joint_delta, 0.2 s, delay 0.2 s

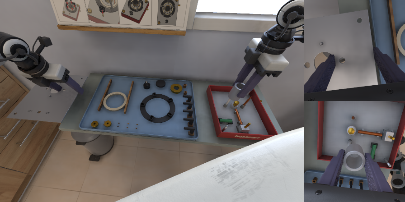R joints 69 90 -64 112 -88 94 -43, 355 -456 145, 0 0 -100, -91 42 0, 43. L joints 90 31 -98 73 -93 65 -163, 632 169 89, 28 -13 -95, -43 -90 0, 81. Torso joints 336. Base. Head -20 52. Camera 141 -26 518, 58 -21 -79, -34 -94 0

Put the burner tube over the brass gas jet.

R478530490448496467420494 L503498498501497504503490 B500500500 E500499
